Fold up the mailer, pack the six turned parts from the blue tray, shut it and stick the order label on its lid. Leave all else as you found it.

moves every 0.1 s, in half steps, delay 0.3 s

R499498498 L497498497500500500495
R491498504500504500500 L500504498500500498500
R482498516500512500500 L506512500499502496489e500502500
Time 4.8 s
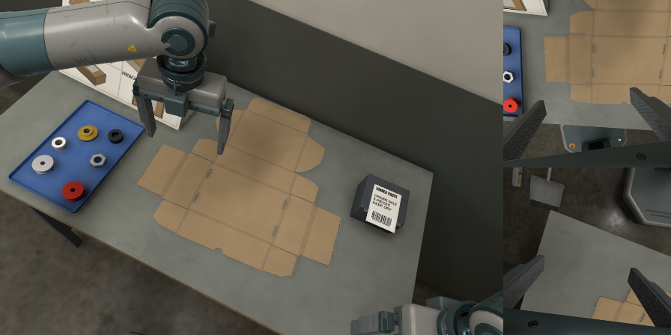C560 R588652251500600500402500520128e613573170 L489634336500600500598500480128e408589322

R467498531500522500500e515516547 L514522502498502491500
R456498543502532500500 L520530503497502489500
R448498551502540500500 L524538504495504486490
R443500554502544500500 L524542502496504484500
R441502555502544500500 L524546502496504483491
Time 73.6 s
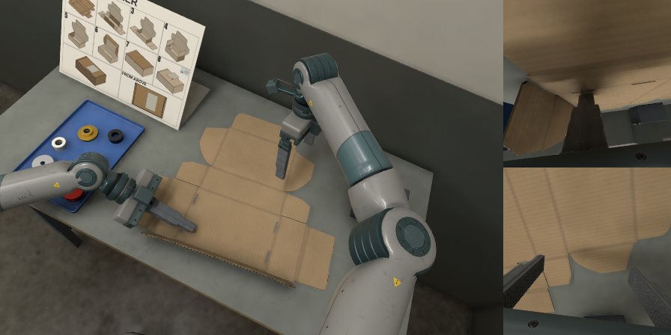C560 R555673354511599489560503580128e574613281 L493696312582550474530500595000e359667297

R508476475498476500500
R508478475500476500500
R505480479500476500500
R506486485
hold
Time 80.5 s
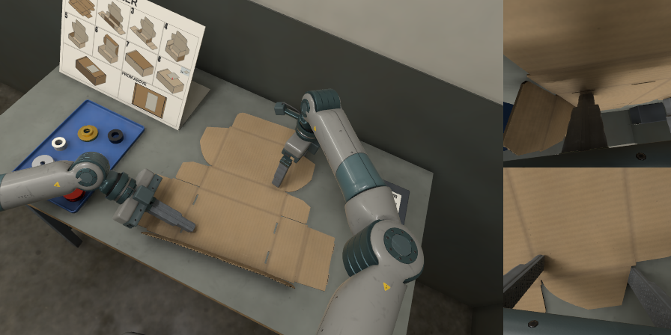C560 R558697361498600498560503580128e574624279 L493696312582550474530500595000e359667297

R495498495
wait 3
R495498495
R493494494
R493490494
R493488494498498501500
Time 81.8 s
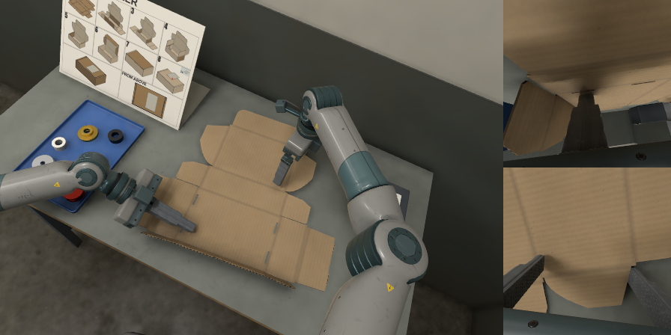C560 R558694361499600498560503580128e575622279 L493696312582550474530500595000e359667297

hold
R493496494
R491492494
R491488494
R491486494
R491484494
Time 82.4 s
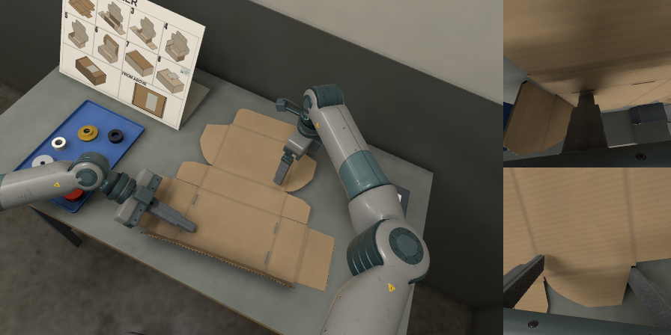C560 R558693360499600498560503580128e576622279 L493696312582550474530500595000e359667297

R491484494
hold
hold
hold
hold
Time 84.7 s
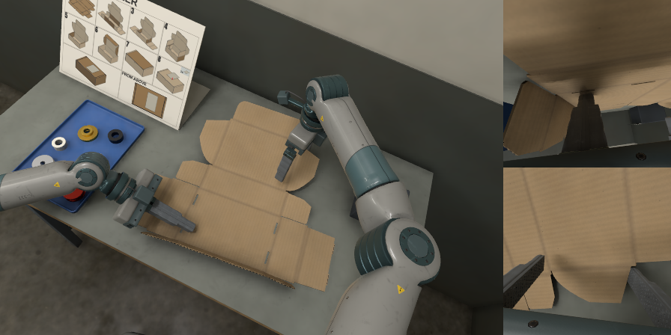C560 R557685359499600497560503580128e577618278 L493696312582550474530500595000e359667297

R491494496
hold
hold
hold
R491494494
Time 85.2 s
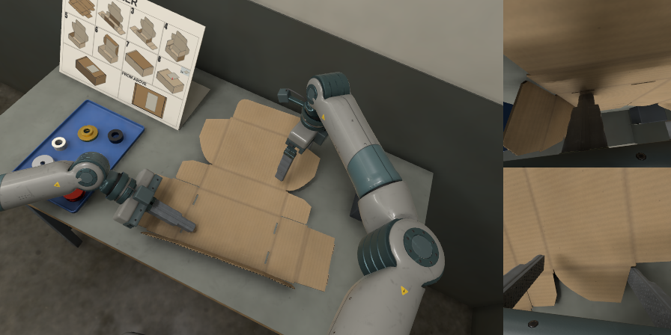C560 R557683359499600497560503580128e578617278 L493696312582550474530500595000e359667297

R492488492
R490484491
R490484491
R490484491
R490484491
hold
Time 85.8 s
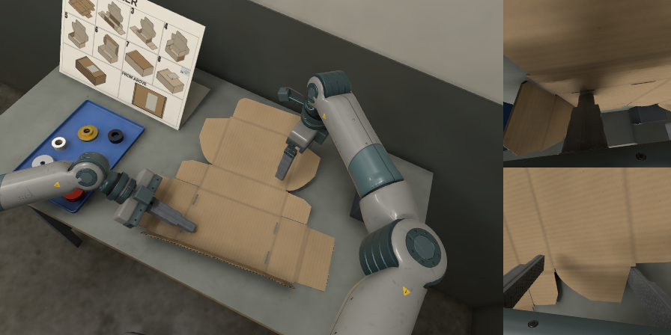C560 R557681358499600498560503580128e579616277 L493696312582550474530500595000e359667297

hold
hold
hold
R505510505500498500500
R512522511
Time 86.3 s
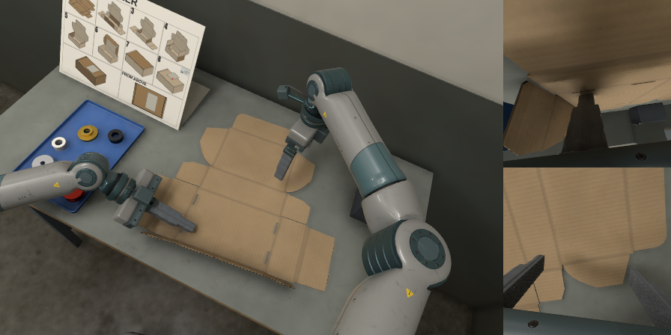C560 R555679357498600497559504581128e579615277 L493696312582550474530500595000e359667297

R520540518500496500500
R524554520500494502500
R520566518500494502500
R514570512
R506564508
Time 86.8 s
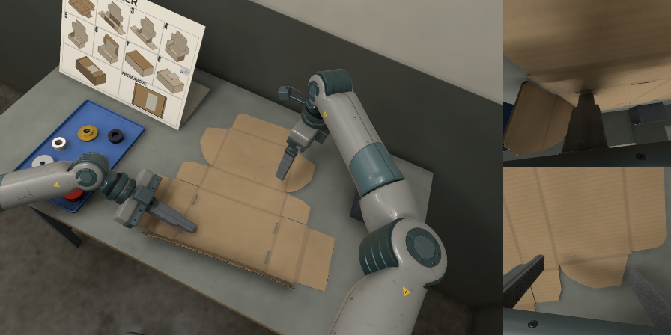C560 R557683359498600497558504581128e577617278 L493696312582550474530500595000e359667297

R503554503
R502536500
L495536495
hold
hold
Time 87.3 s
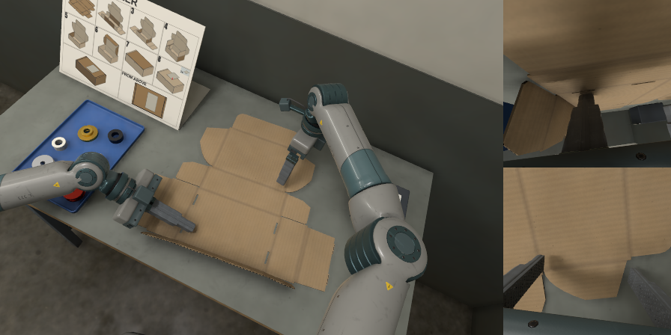C560 R559695361497600496556505583128e574623279 L493696312582550474530500595000e359667297

hold
R500500500500498500500
hold
hold
R500500500
hold
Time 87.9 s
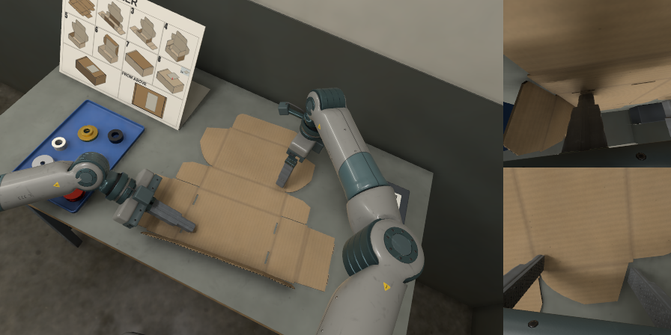C560 R560697361497600496555505583128e574623279 L493696312582550474530500595000e359667297

R500502500
R500504500
R500506500
R500506500
R500508500
hold
R500506500500500498500
hold
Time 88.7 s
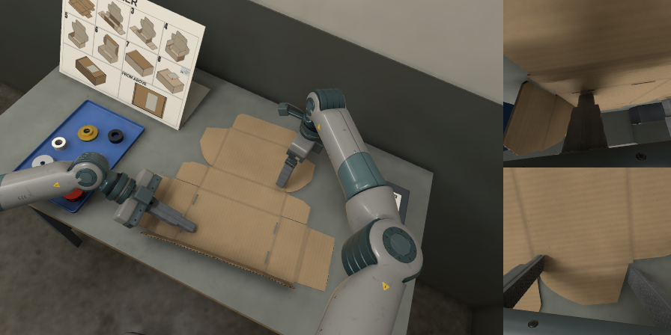C560 R560698361497600496555505583128e574624279 L493696312582550474530500595000e359667297

R500504500
R500506500
R498506501
R500500500
hold
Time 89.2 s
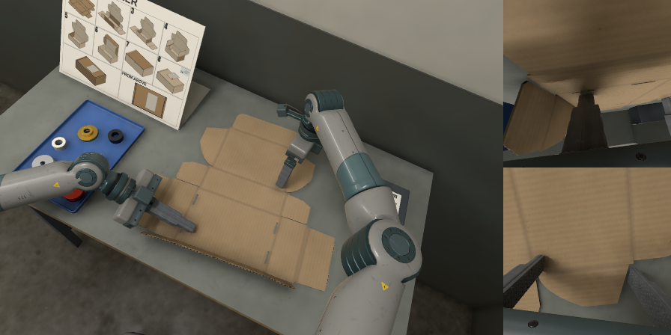C560 R560698361498600497555504583128e574624279 L493696312582550474530500595000e359667297

hold
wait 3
R499500498
R495500495
R494500492
R494500492
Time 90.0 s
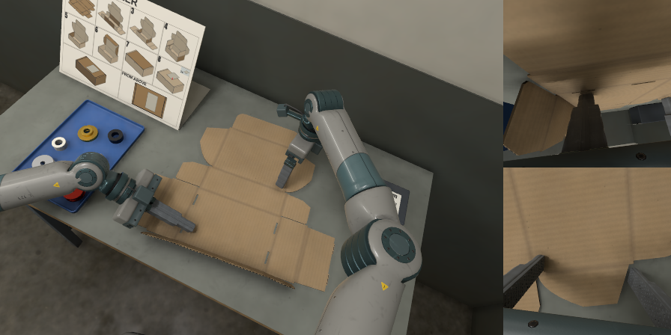C560 R560698361498600497555504583128e574624279 L493696312582550474530500595000e359667297

R494500492
R496500493
hold
R496500493500500502500
hold
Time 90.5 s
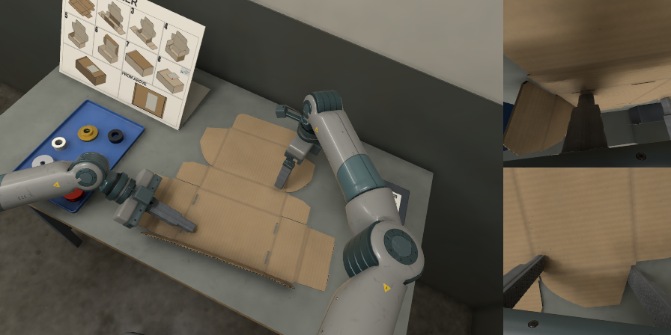C560 R559698360498600497556503583128e575624279 L493696312582550474530500595000e359667297

hold
hold
R493500494
hold
hold
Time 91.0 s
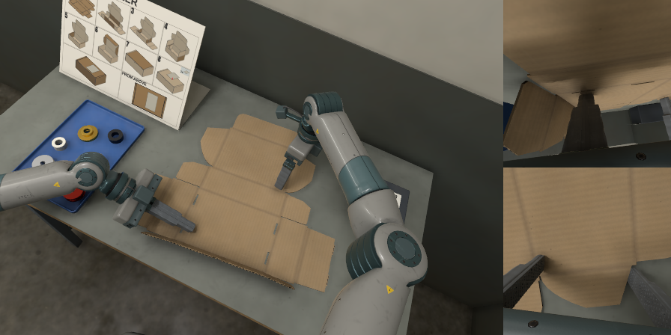C560 R559698360498600498556503583128e576624278 L493696312582550474530500595000e359667297

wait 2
R493500494502498509500
R493498494505498514500
R493496494510498519500
R495494495511498521500
R494494492511500523500
R494494492511500521500
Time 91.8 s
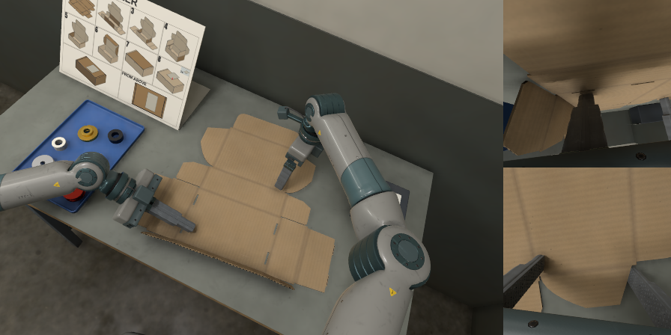C560 R559698360495600500556503583128e579625275 L493696312582550474530500595000e359667297

R493496494506498516500
R493498494503498511500
hold
hold
hold
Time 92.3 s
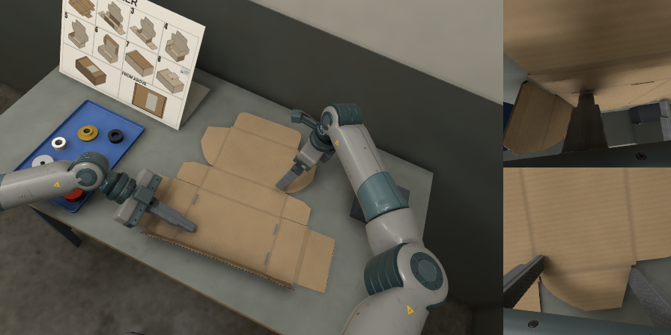C560 R559697359483598508556503583128e585627270 L493696312582550474530500595000e359667297

R493500496502498507500
R493500496507498514500
R493498496510498519500
R495496497511498521500
R495496497511498521500
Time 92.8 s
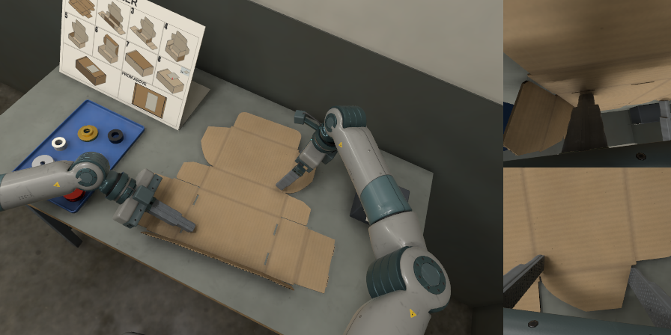C560 R559697359480598509556503583128e586628268 L493696312582550474530500595000e359667297

R495496497511498521500
R495496497508498517500
hold
hold
hold
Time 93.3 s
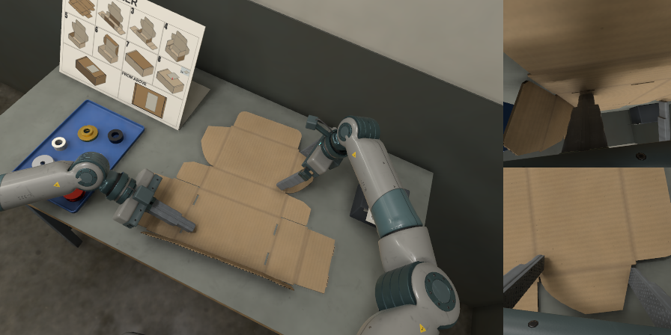C560 R559696359467593517555504583128e590631263 L493696312582550474530500595000e359667297

hold
R495500497502498507500
R495498497507498514500
R495496497510498519500
R495496495511498521500
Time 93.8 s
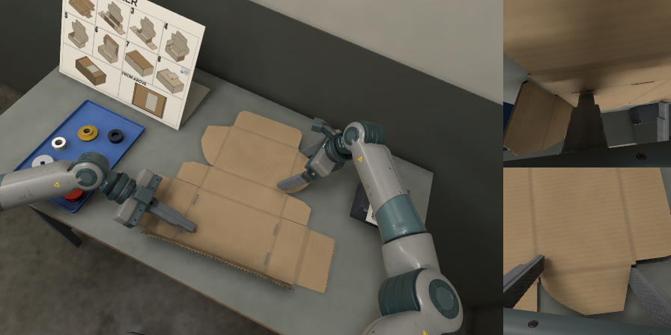C560 R559696359464592519555504583128e591631262 L493696312582550474530500595000e359667297

R495496495511500521500
R495496495512500519500
R495498497509500515500
hold
hold
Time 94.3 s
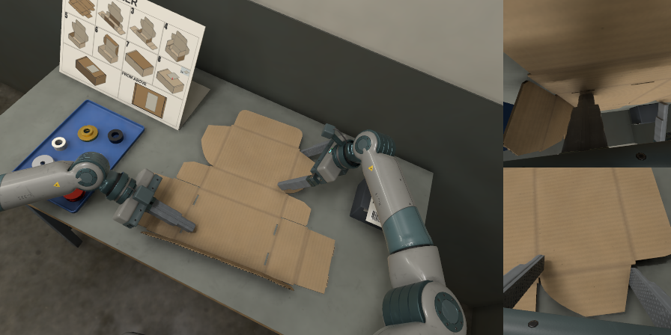C560 R559695359453585526555505584128e594635257 L493696312582550474530500595000e359667297

hold
R497500497500498502500
hold
hold
hold
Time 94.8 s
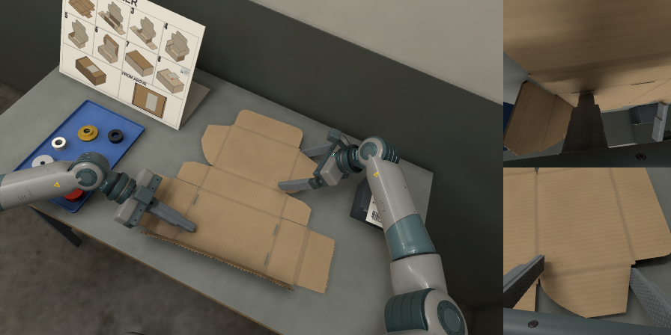C560 R559695359450582528555505584128e595636255 L493696312582550474530500595000e359667297

R495494497498500501500
R492488498495502503500
R492482498493504504500
R492480498491504504500
R492480498491504504500
R494482500493504504500
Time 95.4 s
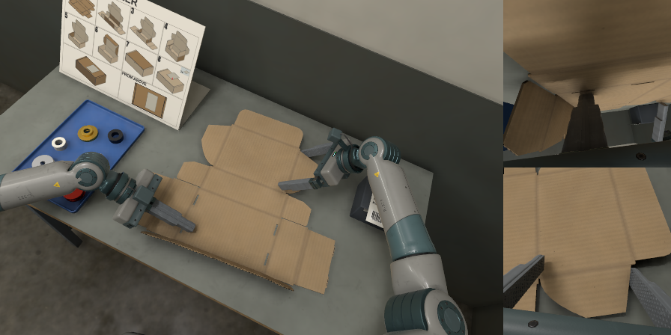C560 R559694359450582527555506583128e595636255 L493696312582550474530500595000e359667297

R494488500495504505500
hold
hold
hold
hold
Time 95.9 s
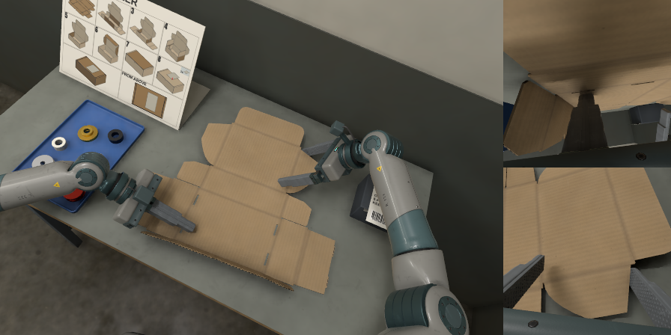C560 R559691359449582525558512581128e594634257 L493696312582550474530500595000e359667297

R499490498498498501500
R499484498494498500500
R497478495491498502500
R497476497491498502500
R495474495491498502500
R495472495491498502500
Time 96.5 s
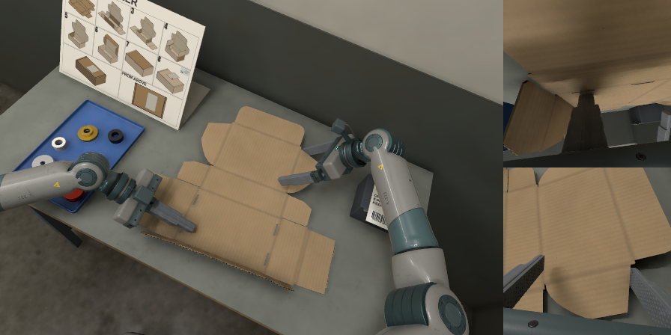C560 R559689359448582523558514580128e594633258 L493696312582550474530500595000e359667297

R495478497
hold
hold
R496498499
hold
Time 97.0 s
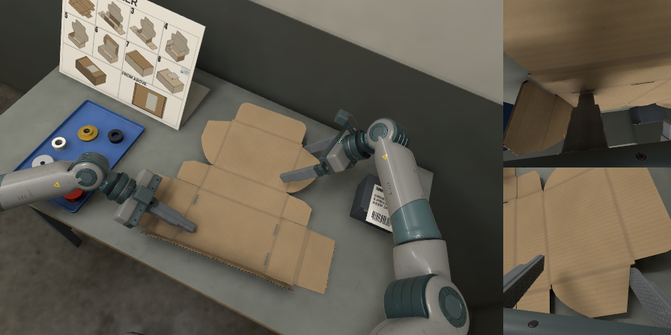C560 R558685358447583519557519580128e593630260 L493696312582550474530500595000e359667297

hold
R495490497498498501500
R495482495493498502500
R493476494491498502500
R494472492491498502500
R494472492491498502500
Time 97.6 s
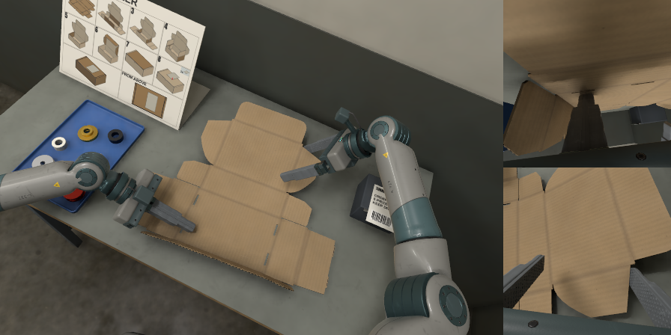C560 R558683358447583517557520579128e593630261 L493696312582550474530500595000e359667297

R494474492491498504500
R495480495
hold
hold
hold
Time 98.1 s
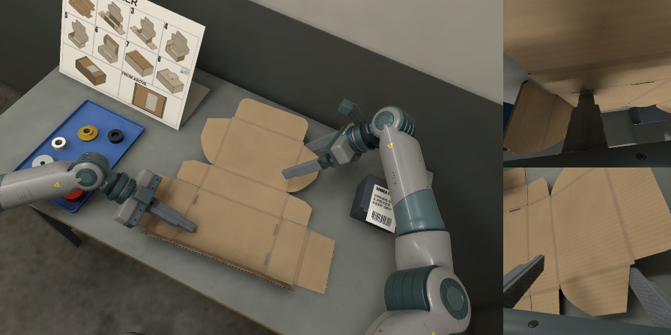C560 R558678356446583512557525578128e591626263 L493696312582550474530500595000e359667297

hold
R495492495496498499500
R494482492494496499500
R495476488492494500500
R493472488492494500500
R493472486492494500500
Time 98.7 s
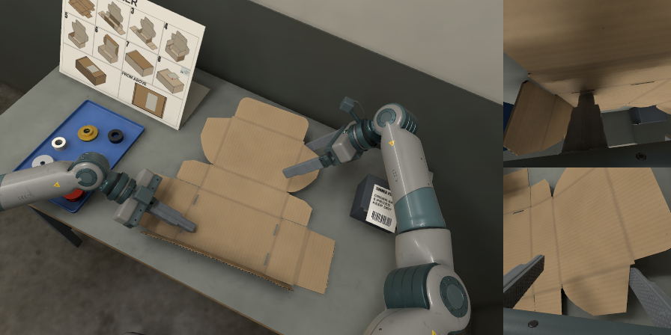C560 R558677356446583511556526578128e591625264 L493696312582550474530500595000e359667297

R491472485492494500500
R493480488
hold
hold
hold
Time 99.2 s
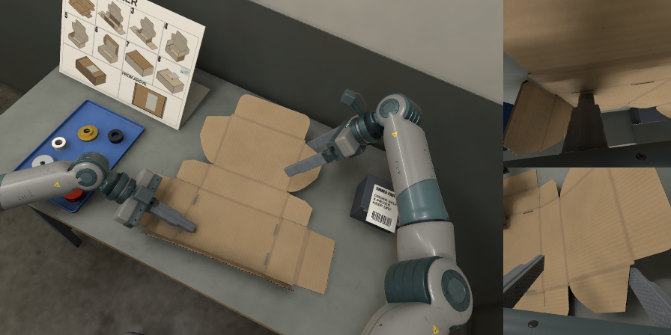C560 R557672354446584505554530578128e590622266 L493696312582550474530500595000e359667297

hold
R494492492496498501500
R493482486494496500500
R492474482492496498500
R491472479492494498500
R491472477492494498500
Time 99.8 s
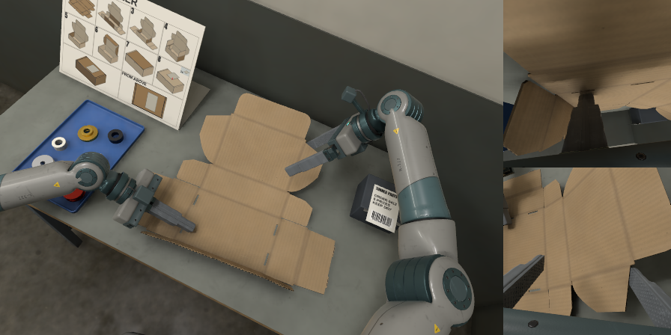C560 R557670353446584504554531578128e590621266 L493696312582550474530500595000e359667297

R491474477492494500500
R492482483
hold
R496496493496498501500
hold
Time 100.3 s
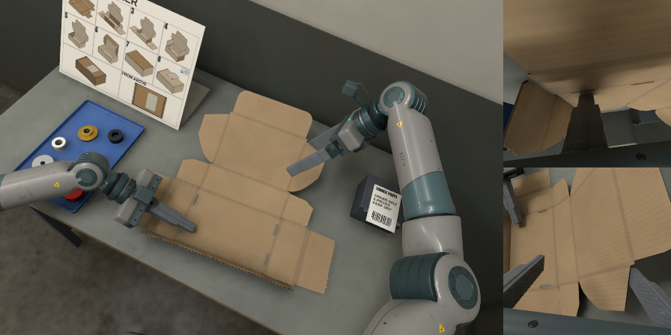C560 R556665350448585499552533579128e590618266 L493696312582550474530500595000e359667297

hold
R497502497
R497500497
R494488492496502501500
R489476485492502500500
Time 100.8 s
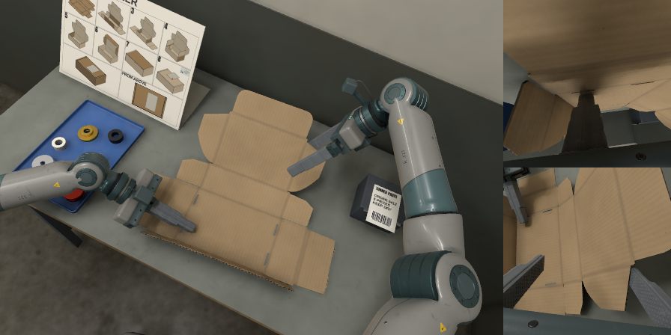C560 R556664349448585497551534579128e590618267 L493696312582550474530500595000e359667297

R488466481488502497500
R487462476488500497500
R489462470490496498500
R490466466493492496500
R493468463495488497500
R493472461497486495500
